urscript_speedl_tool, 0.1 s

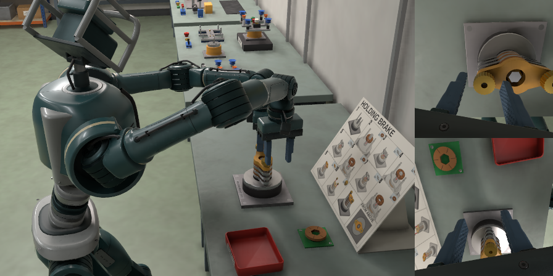R 182 675 1183, 0 100 1, -97 0 -24, 47. L 156 737 1390, 0 100 0, -15 0 -99, 47. Base. Camera 883, -1 46 89, 100 1 0

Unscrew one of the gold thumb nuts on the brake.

speedl(in_tool([0.000, 0.000, 0.000, 0.00, 0.00, 0.00]), a=5) # right
rq_move(145) # right
speedl(in_tool([0.000, -0.002, 0.021, 0.00, 0.00, 0.00]), a=5) # left
rq_move(238) # left
set_base([0.000, 0.000, 0.00])
